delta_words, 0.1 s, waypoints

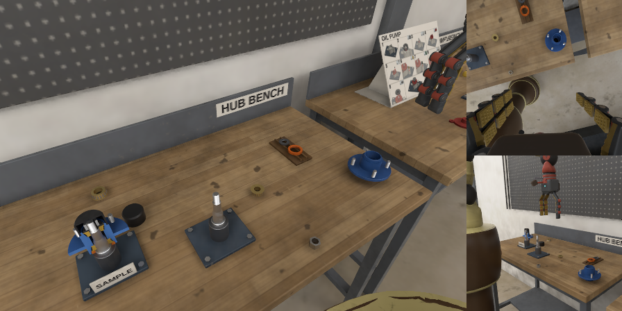R 395 238 444, 0 100 0, 95 0 31, 132. Base. Camera 595, -1 62 79, 100 2 0

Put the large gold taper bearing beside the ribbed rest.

R left 82 down 18 away 11 tipaway 0 close 43 B500500500
